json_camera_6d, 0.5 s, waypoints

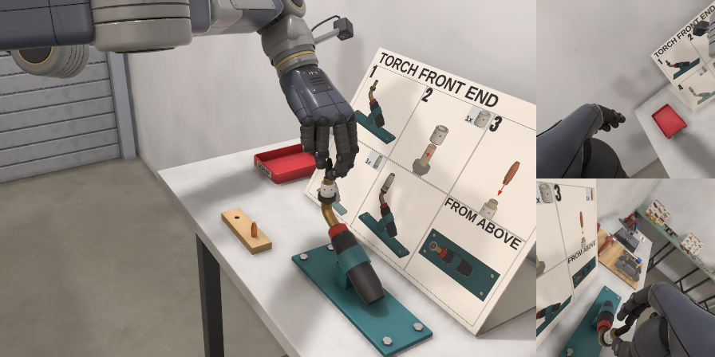R 87 -19 761, 4 91 42, 49 34 -80, 23, tips 15 28 124, 24 65 126, 6 66 126, -10 41 66, -21 39 59. L -139 -323 922, -1 87 49, -89 22 -40, 96, tips 15 12 123, 21 -106 124, 4 -106 125, -13 -107 122, -28 -104 102. Base. Camera 524, 0 -87 -48
{"right": {"position": [0.087, -0.019, 0.761], "rotation": [0.869, -0.238, 0.434, 0.493, 0.344, -0.799], "gripper": 0.023, "thumb": [0.015, 0.028, 0.124], "index": [0.024, 0.065, 0.126], "middle": [0.006, 0.066, 0.126], "ring": [-0.010, 0.041, 0.066], "little": [-0.021, 0.039, 0.059]}, "left": {"position": [-0.139, -0.323, 0.922], "rotation": [0.454, 0.435, -0.777, -0.891, 0.215, -0.400], "gripper": 0.096, "thumb": [0.015, 0.012, 0.123], "index": [0.021, -0.106, 0.124], "middle": [0.004, -0.106, 0.125], "ring": [-0.013, -0.107, 0.122], "little": [-0.028, -0.104, 0.102]}, "base": [0.000, 0.000, 0.000]}

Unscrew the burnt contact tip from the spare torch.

{"right": {"position": [0.087, -0.019, 0.761], "rotation": [0.923, -0.183, 0.338, 0.383, 0.372, -0.845], "gripper": 0.023, "thumb": [0.015, 0.028, 0.124], "index": [0.023, 0.065, 0.126], "middle": [0.006, 0.066, 0.126], "ring": [-0.010, 0.041, 0.066], "little": [-0.021, 0.039, 0.059]}, "left": {"position": [-0.140, -0.323, 0.922], "rotation": [0.454, 0.435, -0.777, -0.891, 0.215, -0.400], "gripper": 0.096, "thumb": [0.015, 0.012, 0.123], "index": [0.021, -0.106, 0.124], "middle": [0.004, -0.106, 0.125], "ring": [-0.013, -0.107, 0.122], "little": [-0.028, -0.104, 0.102]}, "base": [0.000, 0.000, 0.000]}
